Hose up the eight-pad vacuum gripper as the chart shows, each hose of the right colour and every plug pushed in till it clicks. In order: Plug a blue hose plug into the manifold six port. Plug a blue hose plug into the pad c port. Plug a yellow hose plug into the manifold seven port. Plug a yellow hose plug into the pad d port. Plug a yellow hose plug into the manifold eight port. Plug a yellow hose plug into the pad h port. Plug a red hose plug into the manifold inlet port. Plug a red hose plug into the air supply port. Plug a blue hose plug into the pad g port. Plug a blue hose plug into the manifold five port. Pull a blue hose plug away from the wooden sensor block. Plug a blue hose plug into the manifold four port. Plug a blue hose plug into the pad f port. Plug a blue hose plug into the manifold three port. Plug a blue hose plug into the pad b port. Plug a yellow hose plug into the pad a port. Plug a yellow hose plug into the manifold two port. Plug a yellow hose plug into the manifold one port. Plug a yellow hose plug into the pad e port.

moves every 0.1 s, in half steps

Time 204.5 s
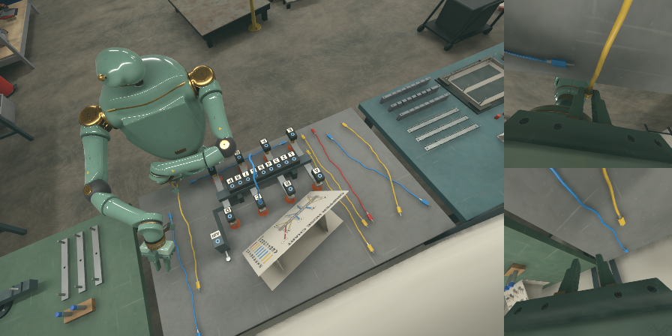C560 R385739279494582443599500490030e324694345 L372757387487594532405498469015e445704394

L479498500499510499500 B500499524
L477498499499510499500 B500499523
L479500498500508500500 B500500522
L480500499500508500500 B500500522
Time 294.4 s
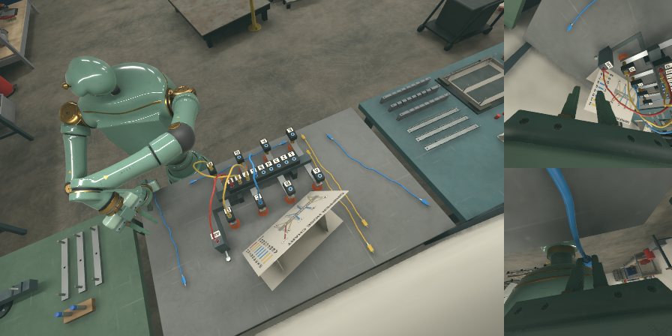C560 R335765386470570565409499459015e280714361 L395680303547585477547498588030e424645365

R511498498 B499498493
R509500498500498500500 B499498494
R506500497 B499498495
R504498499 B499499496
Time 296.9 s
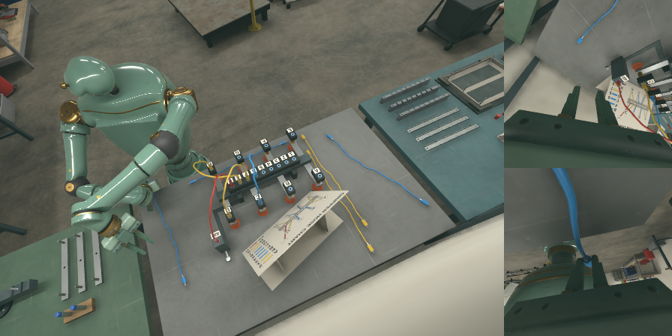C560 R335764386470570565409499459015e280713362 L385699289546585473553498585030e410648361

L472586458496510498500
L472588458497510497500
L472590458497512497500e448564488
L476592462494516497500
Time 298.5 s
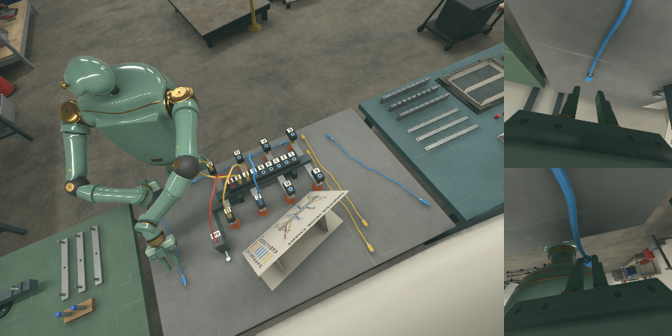C560 R335764386470570565409499459015e280713362 L386753282532571437589499545030e418678357

hold
hold
hold
L517530474499498499500
L529558449
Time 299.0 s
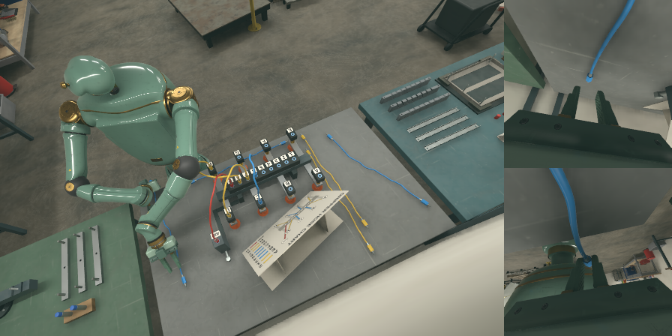C560 R335764386470570565409499459015e280713362 L387756279533570437589499545030e417681356

L528560453
L518542470500500500500e481552506
L509526483e487538507
L506514492
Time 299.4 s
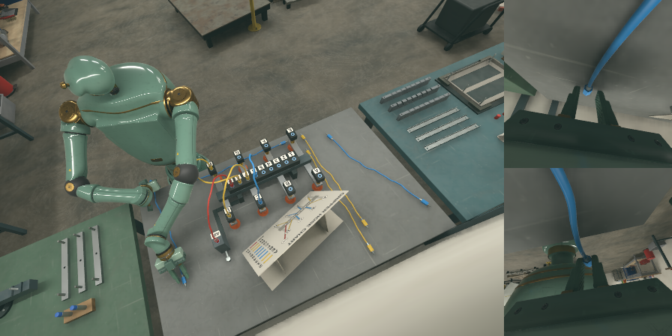C560 R335764386470570565409499459015e280713362 L392766272534571438589498546030e412692358

L502504496
hold
hold
L500498500500500500470
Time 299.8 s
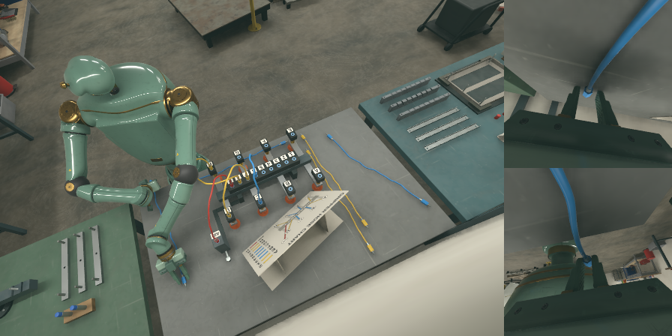C560 R335764386470570565409499459015e280713362 L392767271534570437589498546030e411693358

hold
hold
L499500501
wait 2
R499476484490500495500 L497466508503490503500
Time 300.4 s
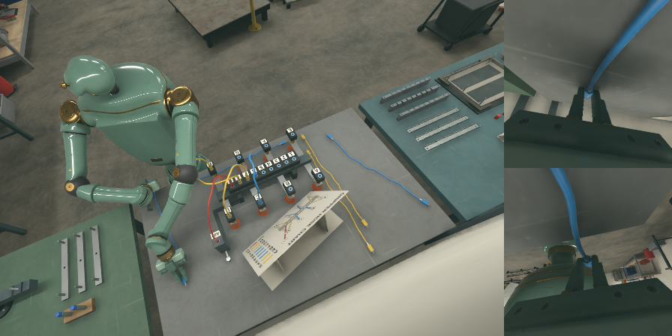C560 R335764386470571564409499459015e280713362 L392766271534571438588498547015e411693358

R500454467482498492500 L494434514508482506500
R503446462479498492500 L492432518512474508500
R504446463481498491500 L493450522514468509500
R503446462479498489500e486462485 L493460525515466511500
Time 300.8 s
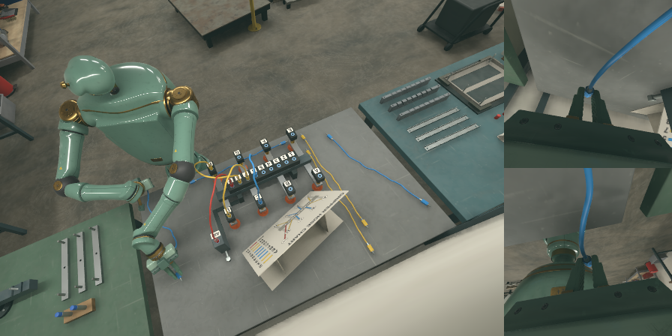C560 R335754378474580554409499458015e277704358 L390755274540577449579499561015e411685356

R500446462479498489500e486464488 L493460525514466512500
R500446462479498492500e489460488 L490460525514466512500
R502444460479498492500 L490460525514466512500
R502444460479496489500 L488462525512466513500
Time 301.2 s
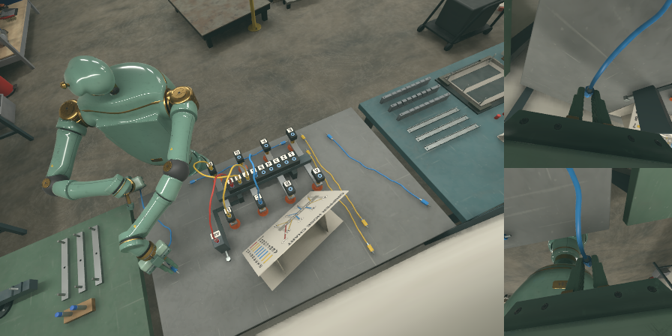C560 R336742369480590540410499456015e274695355 L389747279542585468562499578015e407682356

R499446460479496489500 L488466525511466515500
R500446462479498489500 L486466526509468516500
R500446462479498489500 L486464526509468516500
R503442459479498489500 L488464525509468516500
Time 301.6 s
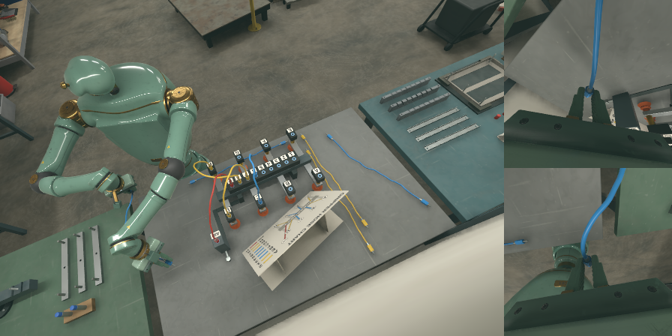C560 R336729359488597523411500454015e271686354 L386738285537592486538499592015e404678356

R505442458481498491500 L486468523506468516500
R503444459481498491500 L486468523505468517500
R503448462479498489500 L486466521505468517500
R504450463479498489500 L485462519505468520500
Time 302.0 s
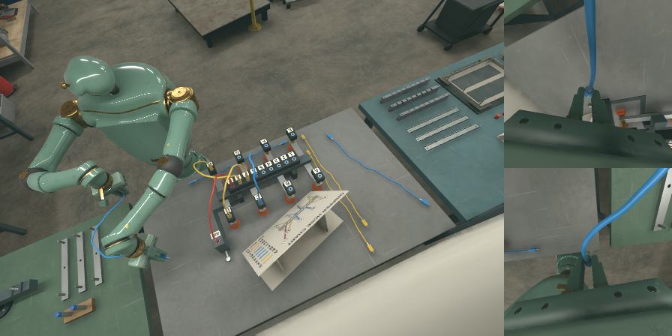C560 R337718351495599510412500453015e269678354 L383732289528596496518499598015e404674355

R504446463479498489500 L485458516503470521500e513470499
R504444463479496489500 L488456514502470520500
R503442465479496489500 L490454512500470521500
R500444465478498488500 L490452509500472524500
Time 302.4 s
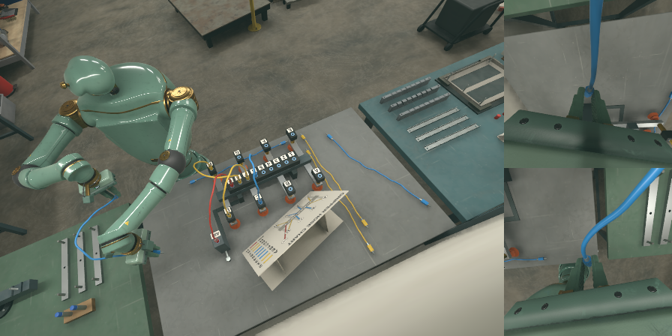C560 R338704341504600493413500451015e267673354 L380722292511599502492499600015e409668356

R501448466479498489500 L490450507498474524500
R503450468479498489500e496496501 L489444502496474525500
R503448468479498489500e500500500 L492438500495474527500
R504450466479496489500 L493434495493476528500
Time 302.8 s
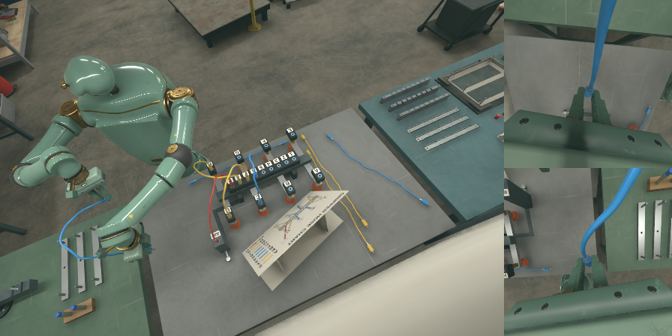C560 R339693334513597478414500449015e266671355 L379709292492600499473499596015e416662357

R506452468479496489500 L496432493492480529500
R506454468481496488500 L501428486490484531500
R504454466479496486500 L502422479489486532500
R506456468481496488500 L502420476487488533500
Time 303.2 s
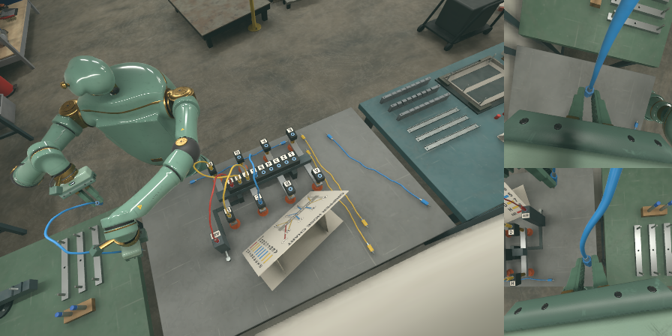C560 R340684327522592466415501447015e266672355 L379696289472596490463499593015e424658360

R507454472481496488500e513516496 L504418475484488533500e528480513
R508454473479496486500e513518496 L507414472484490533500e519480512
R508456473478496488500e511518498 L507412469483492532500e510484507
R507456475481496488500e514516498 L506412471483492532500e507486507
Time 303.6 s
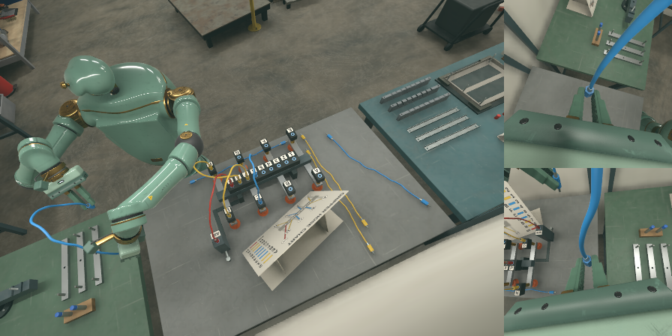C560 R341674321531583454417500444015e268675354 L380677283451584477456499590015e428654362

R505460476484496488500 L507416472485492530500e504490504
R503474486488498492500 L506446483489494521500e506496503
R502490496 L502482496495498507500e506500503
Le503504500
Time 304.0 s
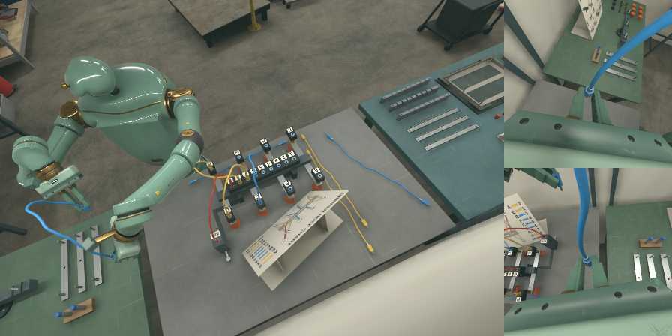C560 R342668317537577448418500443015e270677353 L382666279441574469453499588015e429653363

hold
hold
hold
hold
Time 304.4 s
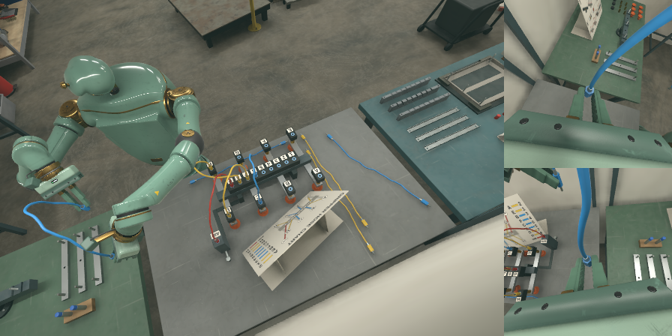C560 R342668317537577448418500443015e270677354 L381666279441574469453499588015e429653363

B499501501
B497505504
B494511507
L506498503 B491517511
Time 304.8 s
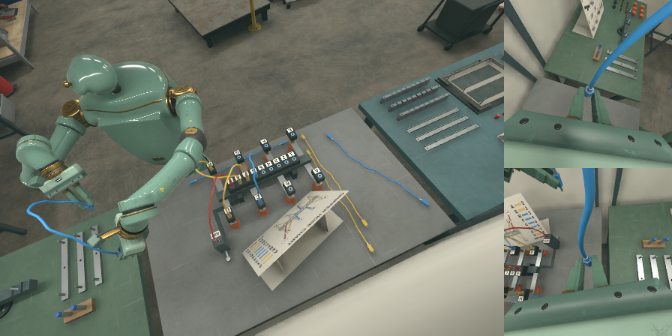C560 R345668318537577449419501442015e273677354 L385666281441575469452499588015e432653365

B488522516
B485527519
B483531522
B481536525
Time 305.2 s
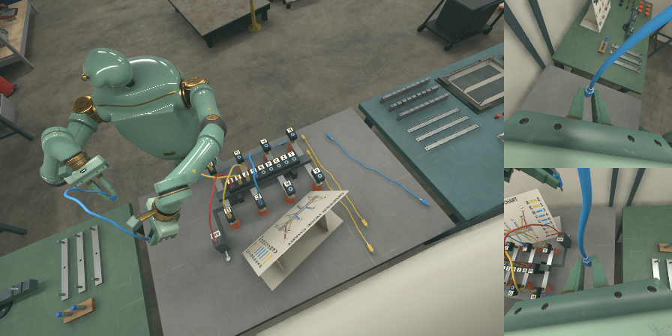C560 R364668325540577451422500437015e290677357 L406666290443574465447499585015e448653377

B478539527
B476541529
B475544531
B475545531
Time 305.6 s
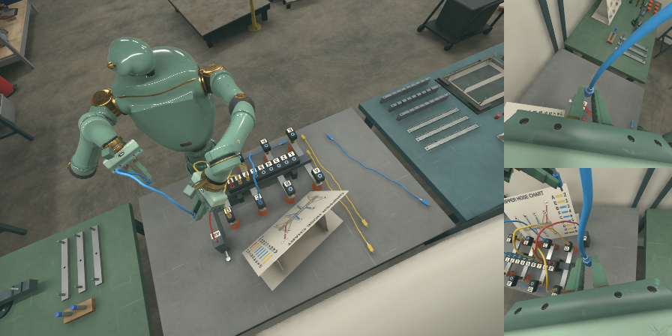C560 R396668340545577455429500430015e315677363 L441666309447574460439499579015e471653397

B475545532
B475544532
B475544531
B477541529
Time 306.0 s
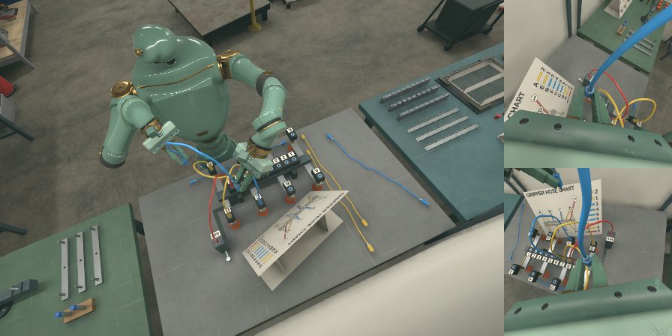C560 R425668358549577459436500424015e342677373 L473666331451574455432499573015e494653421

B478539527
B480535525
B483531522
B485527519
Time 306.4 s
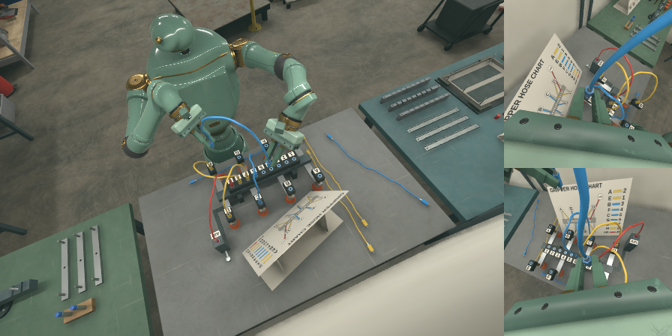C560 R446668373551577463441500419015e363677382 L495666349454574451427499568015e511653442

B488522515
B491517511
B494511507
B497505504
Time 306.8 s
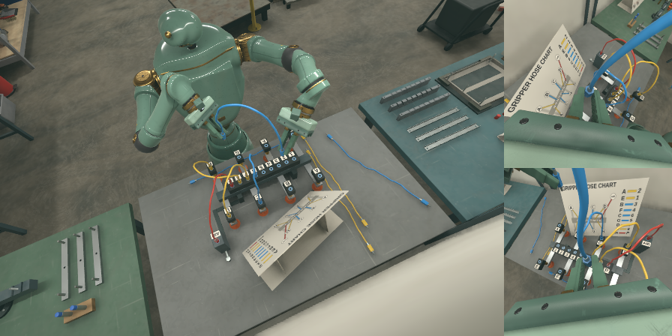C560 R454668380553577464444500417015e373677387 L504666358455574450425499566015e518653452

hold
hold
hold
hold
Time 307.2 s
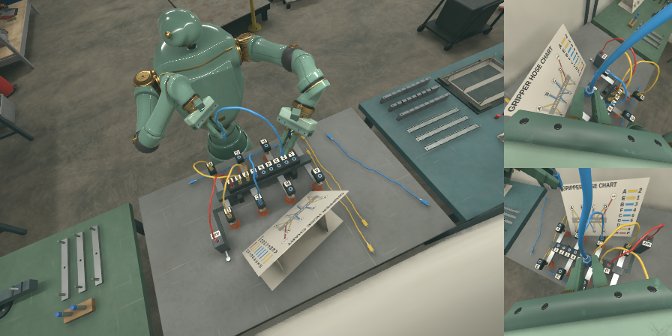C560 R454668379553577465444500417015e374677388 L504666358456574450425499566015e519653453

hold
hold
hold
hold
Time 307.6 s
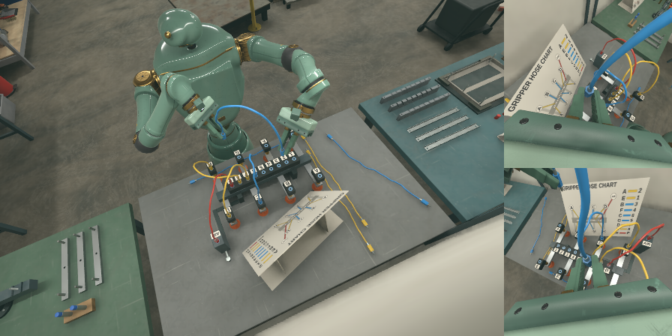C560 R454668379553577465444500417015e373677388 L504666358456574450425499566015e519653453

R509532522500492500500 L481528520501514499500
R517564542501486501500 L463560539503528497500
R516578547501486501500e508570509 L458572546503534497500
R509576546500486500500e504578513 L457570545501536499500
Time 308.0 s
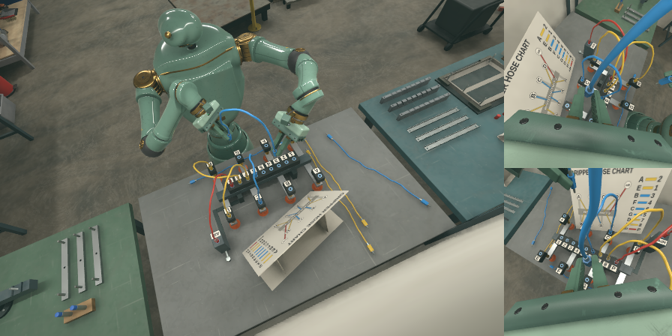C560 R457681387555577470451500413015e374687389 L497678365449576460439500579015e525659456

R502578541499488496500e495584518 L457574542500536500500
R498580537497492494500e490590525 L457578539501534501500
R497582530497492494500e489596532 L462582535500534506500
R497582527497494494500e484598542 L469586531498534507500
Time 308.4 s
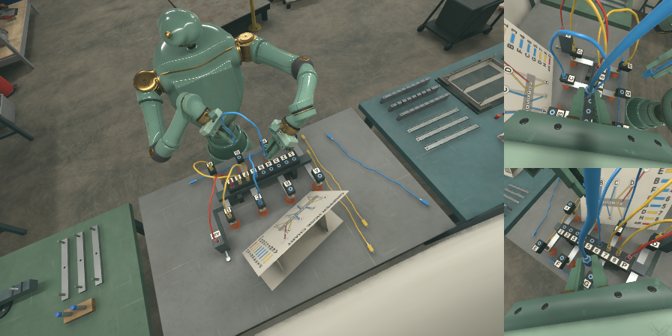C560 R457699395561574472458501409015e373706394 L488696372439575474461499592015e529670458

R496584525497494494500e481598550 L475594526498534507500
R495582527496494493500 L476596522497532508500
R495582524496496493500 L479598516498528507500
R495582518497496494500 L482592513498522507500
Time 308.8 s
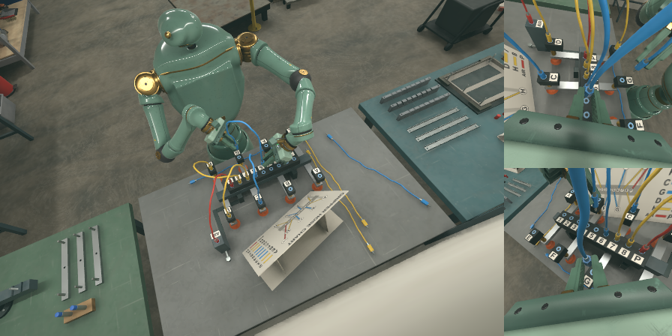C560 R456717400566570473461501408015e367727406 L483717376430570488483499599015e527684457

R494570511 L487576509498514504500
R494554505499500499500 L494558505500506500500
R497536503 L498540504500502500500e496514498
R499524501 L500528503
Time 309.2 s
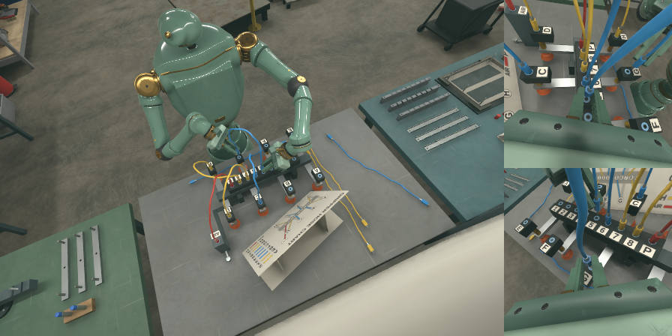C560 R455728401566570473462500408015e361735414 L482729377428569491488499599015e525691456

R500514500 L500516503500500500500
R500508500 L500508503
hold
L500500500
hold
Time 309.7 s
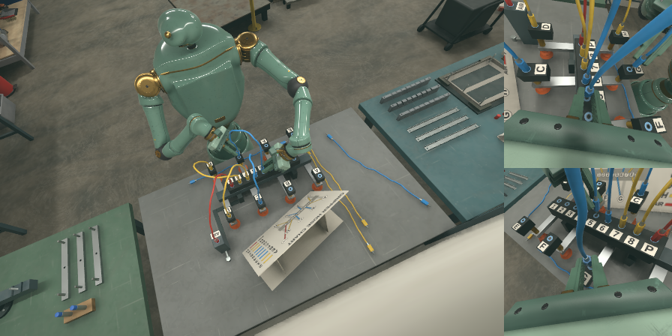C560 R455730401566570473461501408015e360736416 L482730377428569492488499599015e524692456

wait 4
R500498503 L501498501
hold
hold
hold
R497502500e498506507 L501500504
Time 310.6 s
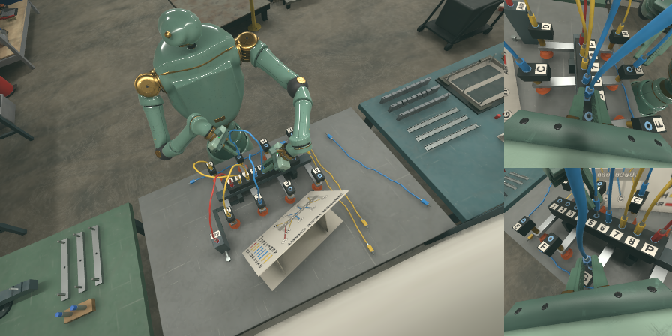C560 R455729401566570473461501408015e360736416 L482730377428569492488499599015e524692456

R496506498 L502502509
R496508501 L501504507
R496510501 L500506503
R499510501 L500510500
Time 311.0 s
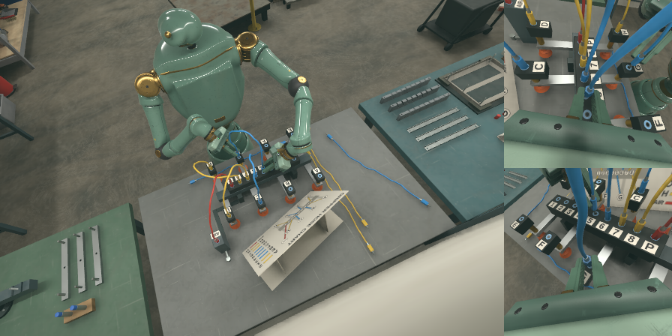C560 R454731401566570473461500408015e359738417 L483732378428569492488499599015e525693457

R500510500 L499510501
R500510500 L499508501
hold
L500504503
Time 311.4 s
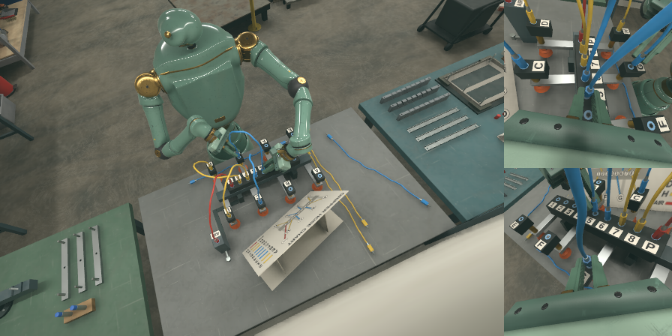C560 R455732401567569472461501408015e358738418 L483733378428569491487500599015e525694457

hold
R497502503 L500502503
R497508503 L500508503
R496516501 L501514504
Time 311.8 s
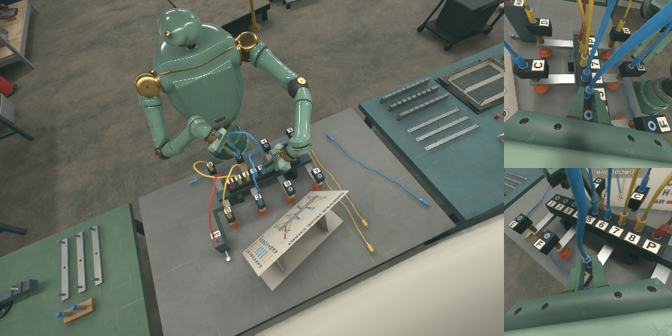C560 R455733401567569472461500408015e358738418 L483734378428569491488500599015e525694457

R496522501 L501520504
R496524501 L501520504
R496522501 L501518504
hold
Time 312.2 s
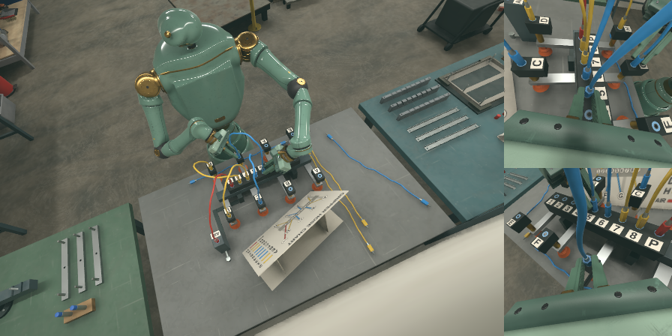C560 R455735401568568472461500408015e356739420 L483735378427568490487500599015e524696457

R497506503 L500504503
R497496503 L500494503
hold
R497494503
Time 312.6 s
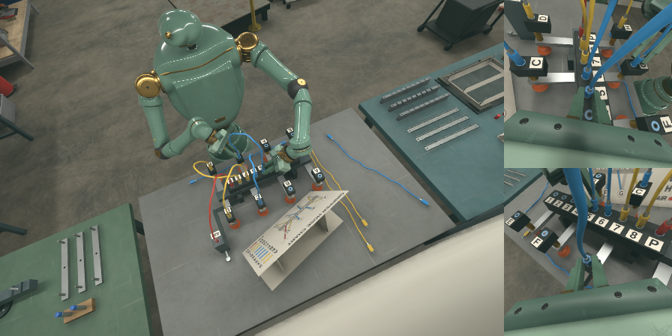C560 R455735401566570473462501408015e357739419 L483735378428569492488499599015e524695457

hold
hold
hold
R497494503499500499515 L500492503500500500515
hold
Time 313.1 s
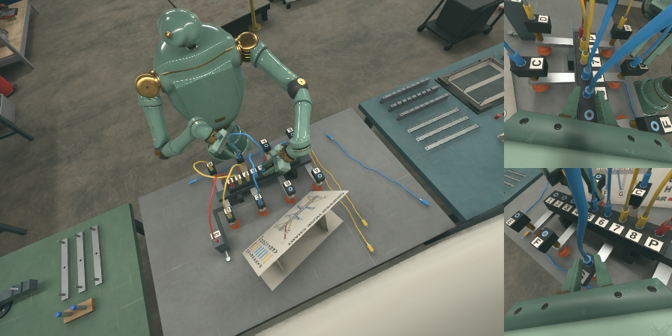C560 R454735401567569473462501408030e357739419 L483735378428569491488500599030e524695457

hold
hold
R484486506501498501500 L513488502
R454460518501498504500 L534466507
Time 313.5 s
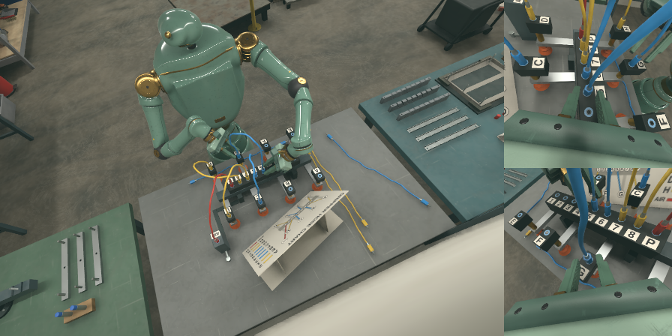C560 R452732402566570474462501407030e356738418 L485733378428569491488499599030e525694457

R431454522504494510500 L545452516500500494500
R424470518506486519500 L540450526502502485500
R429490511507480526500 L523460534504502478500
R435502506509480530500 L510474537504502475500
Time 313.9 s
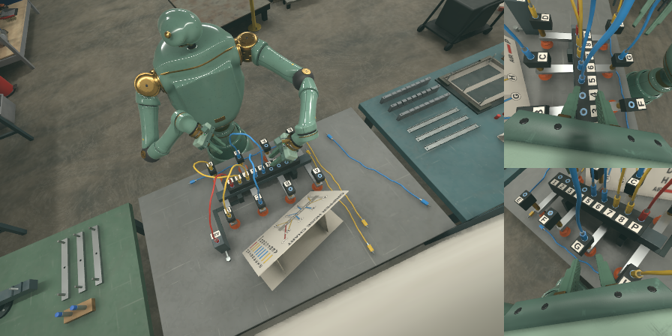C560 R436727405558580483472500404030e347729410 L492723384437578493488499599030e531687461

R440508506509480530500e463450463 L501484540504502472500e523464522
R442510507509478530500e467454470 L497490538504502472500e518464516
R443510506506478530500e470452473 L493490534504502472500
R445510502504478531500e474450475 L493490531504502472500
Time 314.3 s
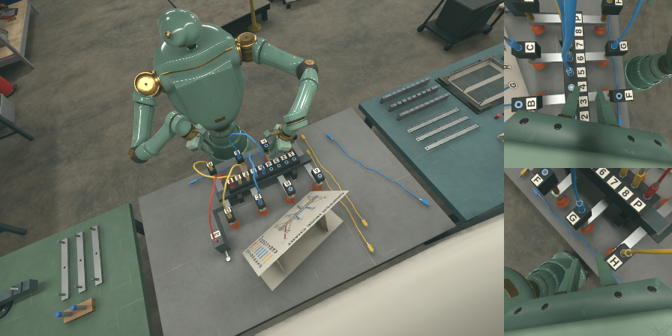C560 R424730407541591494488499401030e339719403 L491721392455589496489499599030e535680465

R445510499504478531500 L494490529504502472500
R443512498503478530500 L495490527504504472500
R441512495500478530500 L492490527504504472500
R441510492499478528500 L490490525504502472500
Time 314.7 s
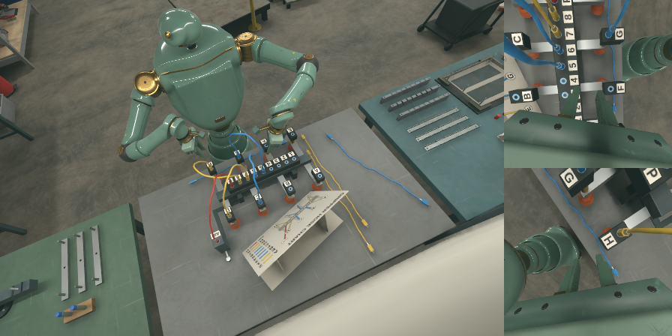C560 R411733406521598500504499400030e333709399 L489719398475597499490499600030e535673465

R442508490499478528500 L490490525503502473500
R443508488497478530500e485470492 L492490524503502473500
R444508486496476528500e483468494 L492492521503502470500
R444508486495476527500e480458493 L491492522503502470500
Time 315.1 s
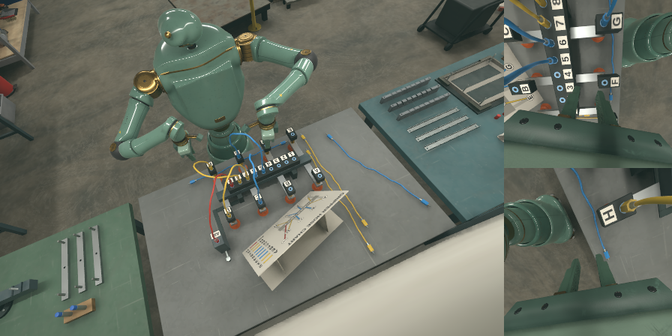C560 R398735403500600499522499402030e329702398 L487717402496600501491499600030e532666463

R455506490495482521500e482464495 L492494518502502479500
R478502496 L497496508502500490500
hold
hold
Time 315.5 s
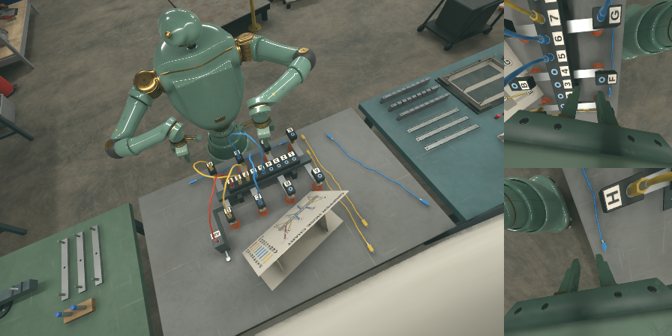C560 R394736402493600497528499404030e326698397 L487717404503600502491499600030e530663461

hold
B498503503
B492509513
B484518526
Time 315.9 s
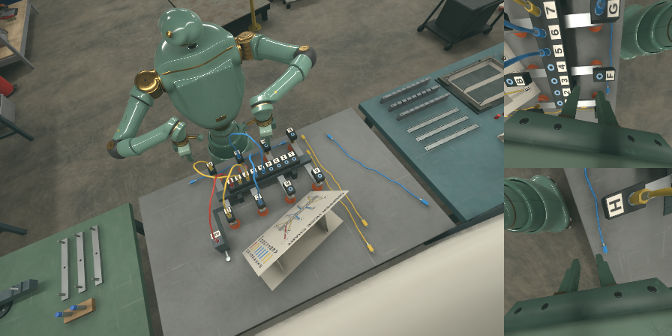C560 R398736404494600498530500405030e329698398 L490717408504600502489498599030e532663465

B478525537
R504496507499500501500 B474529542
B474529542
B477526537
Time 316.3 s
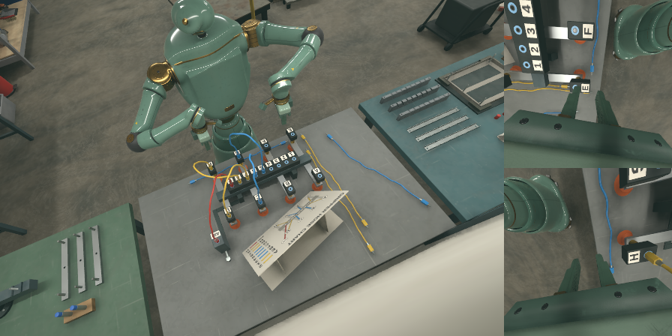C560 R417735419494600496542499409030e349697403 L509716435503600502477499597030e542663494

B484519527
B491511515
hold
L496500496
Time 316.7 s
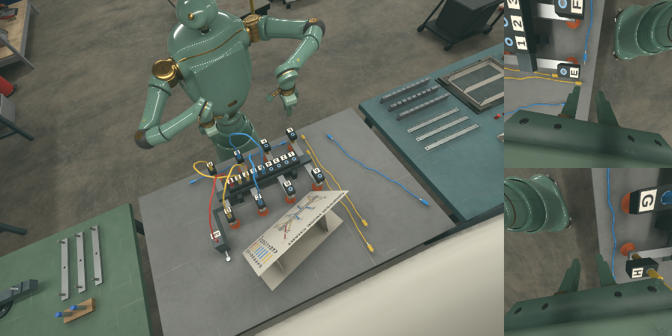C560 R422736424494600496545499411030e357697406 L513717443503600502473499596030e545663508

hold
hold
hold
hold
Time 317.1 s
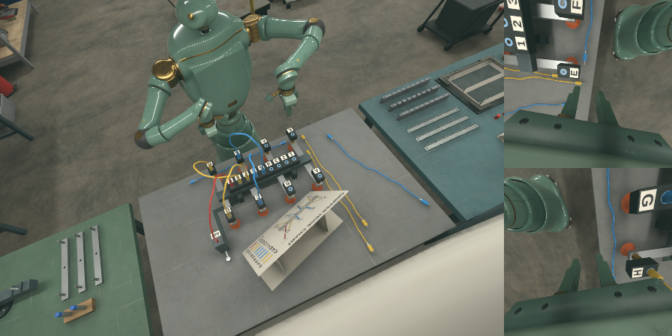C560 R422736424494600496545499411030e357697407 L513717443503600502473499596030e545663507

hold
hold
hold
R481516485495490510500e492492500 L499498501
R460534466491482519500e483490502 L496498501500500497500
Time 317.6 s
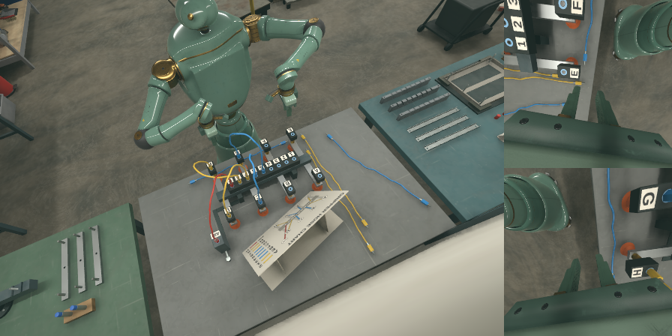C560 R421737423491599495548499412030e356697406 L513716443503600502473499596030e545663507

R452538457486478523500e480486502 L496498501
R454532458485478522500e484488504 L496496501500502497500
R459522464484478521500e487488501 L497498503
R463516471484478521500e493486498 L497498503501500499500
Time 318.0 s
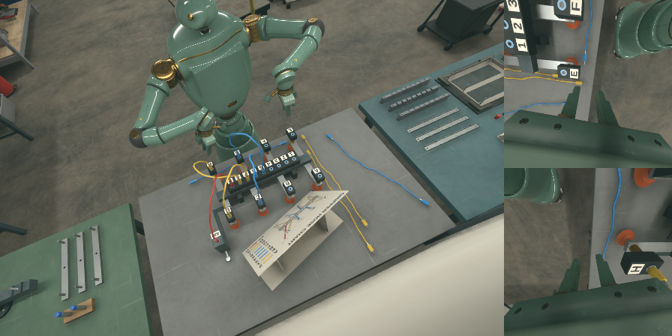C560 R411744413477596482561500421030e352695407 L512716443505600502474499597030e545662507

R467512476481478520500e496482496 L497498500503500497500
R471508478481478520500e503480494 L496498498502500496500
R475502482481478518500e506478495 L494498500
R478498488481478518500e506478492 L496496501500500497500
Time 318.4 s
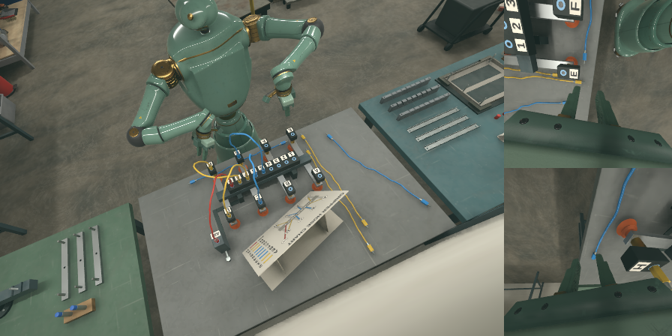C560 R404747408468588464574499433030e352690406 L511716443507600504474498596030e544661505

R479498489479478516500e509478492 L496496501
R481500485479476516500e510480493 L496498501500502497500
R479504484478478515500e504486496 L496498501
R477510481480480513500e500494500 L496498501500500497500
